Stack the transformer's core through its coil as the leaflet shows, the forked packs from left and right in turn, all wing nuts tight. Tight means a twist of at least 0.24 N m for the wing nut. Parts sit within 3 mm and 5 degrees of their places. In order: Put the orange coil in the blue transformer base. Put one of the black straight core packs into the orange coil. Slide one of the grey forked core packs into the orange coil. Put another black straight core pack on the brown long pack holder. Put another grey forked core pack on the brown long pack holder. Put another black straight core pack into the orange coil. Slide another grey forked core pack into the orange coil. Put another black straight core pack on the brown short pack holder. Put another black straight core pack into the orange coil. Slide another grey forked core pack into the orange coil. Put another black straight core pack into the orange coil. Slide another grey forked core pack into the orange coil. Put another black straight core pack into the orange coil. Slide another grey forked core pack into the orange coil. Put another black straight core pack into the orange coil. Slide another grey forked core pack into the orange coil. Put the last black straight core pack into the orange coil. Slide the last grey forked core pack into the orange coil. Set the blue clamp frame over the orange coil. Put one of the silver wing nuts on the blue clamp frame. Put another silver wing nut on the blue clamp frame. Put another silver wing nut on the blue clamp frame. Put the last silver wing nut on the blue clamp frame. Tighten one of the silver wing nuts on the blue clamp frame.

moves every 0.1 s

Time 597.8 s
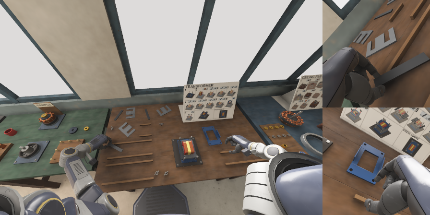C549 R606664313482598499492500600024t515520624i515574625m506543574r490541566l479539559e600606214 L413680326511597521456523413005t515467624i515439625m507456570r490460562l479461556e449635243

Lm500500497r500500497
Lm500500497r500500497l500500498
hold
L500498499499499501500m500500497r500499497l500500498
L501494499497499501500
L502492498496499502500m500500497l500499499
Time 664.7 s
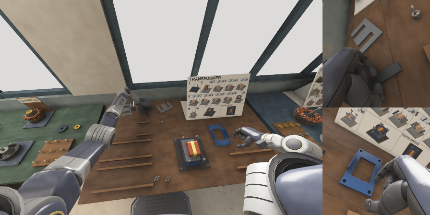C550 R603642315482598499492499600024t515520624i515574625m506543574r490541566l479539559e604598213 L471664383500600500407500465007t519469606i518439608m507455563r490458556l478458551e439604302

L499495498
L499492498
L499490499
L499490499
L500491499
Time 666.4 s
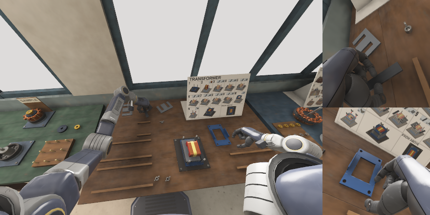C550 R603642314482598499492499600024t515520624i515574625m506543574r490541566l479539559e604598213 L471656375500600501406500466007t519469607i518439608m507455562r490458556l478458551e435613293

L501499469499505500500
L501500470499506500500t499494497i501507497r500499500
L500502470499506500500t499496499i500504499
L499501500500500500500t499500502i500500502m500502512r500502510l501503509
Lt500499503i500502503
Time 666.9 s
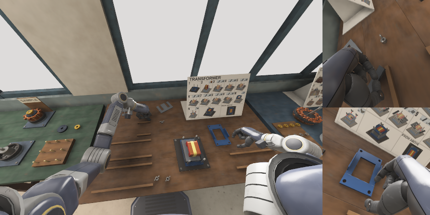C550 R603642315482598499492499600024t515520624i515574625m506543574r490541566l479539559e604598213 L471656364500600501404500472000t518463604i519446606m507456565r490458558l479459552e433620286

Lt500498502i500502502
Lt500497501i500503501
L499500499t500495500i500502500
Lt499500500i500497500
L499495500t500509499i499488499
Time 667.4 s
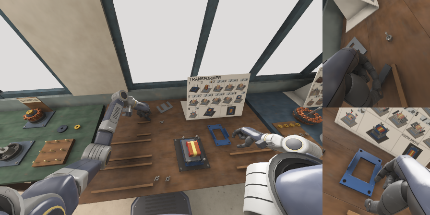C550 R603642315482598499492499600024t515520624i515574625m506543574r490541566l479539559e604598213 L471656366500600500404500472000t518460607i519447608m507457574r490460566l479461559e434619287

L500488500t499515499i498483499
L500488491t500513500
L501494480500502500500t500508501
L501499473500503500500t500503500
L500500471500503500500
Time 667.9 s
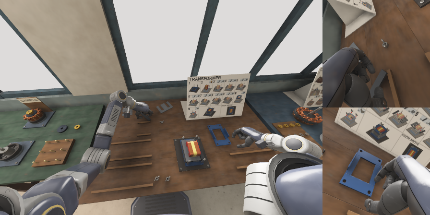C550 R603642315482598499492499600024t515520624i515574625m506543574r490541566l479539559e604598213 L472651359500600501403500474017t517475607i517430607m507457574r490460566l479461559e433622283

L500500470500503500500
L501500470499504500500
L501501471499504500500
L500502471500503500500
L500501471500503500500
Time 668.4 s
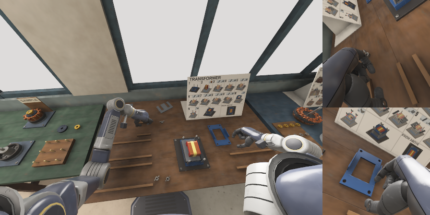C550 R603642315482598499492499600024t515520624i515574625m506543574r490541566l479539559e604598213 L473651343500600501402500480017t517475606i517430607m507457574r490460566l479461559e434629271

L500499472499503500500
L501499472499503500500
L501500472499503500500
L501501472500504500500
L501501471500504500500
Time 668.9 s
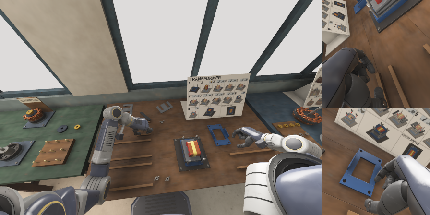C550 R603642315482598499492499600024t515520624i515574625m506543574r490541566l479539559e604598213 L473651328500600501401500486017t517476606i517430607m507457574r490460566l479461559e436633260

L500500472499503500500
L499500475499502500500
L499501480500502500500
L499501486500502500500
L499501493
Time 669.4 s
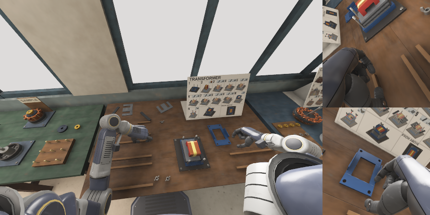C550 R603642315482598499492499600024t515520624i515574625m506543574r490541566l479539559e604598213 L473651316500600501400500490017t517476606i517430607m507457574r490460566l479461559e439635251

L499501497
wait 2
Lt500500501i500500501
Lt501504506i499495508
Lt501514515i497483516
Lt499527517i498471515
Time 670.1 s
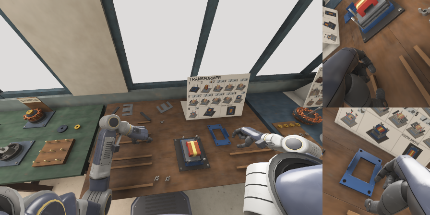C550 R603642315482598499492499600024t515520624i515574625m506543574r490541566l479539559e604598213 L473651316500600500400500491025t518480613i515423617m507457574r490460566l479461559e439635250

Lt498531510i500472507
hold
Lt499511499i501494499
Lt499504499
hold
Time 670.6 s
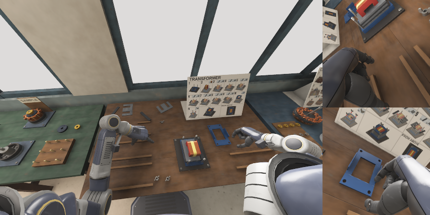C550 R603642315482598499492499600024t515520624i515574625m506543574r490541566l479539559e604598213 L473651316500600500400500491071t515512623i515395624m507457574r490460566l479461559e439635250

L499500502500499500500t500490501i500505501
L498499510500497500500t500486501i500512501
L496498519500494499500t500486501i500512501
L494497528500491499500i500508499
L493496533500489500500t500495500i500508499
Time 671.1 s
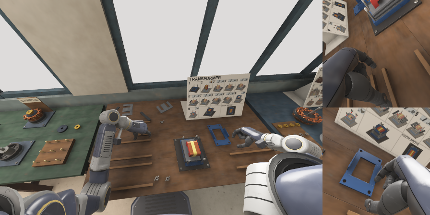C550 R603642315482598499492499600024t515520624i515574625m506543574r490541566l479539559e604598213 L472649326500600500402500480047t515496627i515410625m507457574r490460566l479461559e437634256

L492495535501489500500t500499499i500504500
L492495535501489500500t500499498i500505500
L493495535500489500500t500502500i500504500
L493496534500489500500t500497500i500508500m500500498r500500499l500500499
L493500535501489500500t500497500i499500500m499500500r500500501l499500500
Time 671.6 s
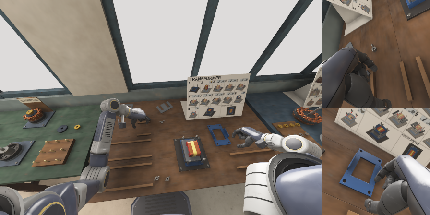C550 R603642315482598499492499600024t515520624i515574625m506543574r490541566l479539559e604598213 L468647345500600499408500460042t515495625i515419625m507457573r490460565l479461559e434629269

L492503536501489500500t500497500r500500501l500500501
L493504535501489500500t500497500i500496500m500500501r500500501l500500501
L493505535501488500500t500499500i501502500r500500499
L493506535501488500500t499501500i500499500r500500499
L493506534501489500500t500500499i500502500
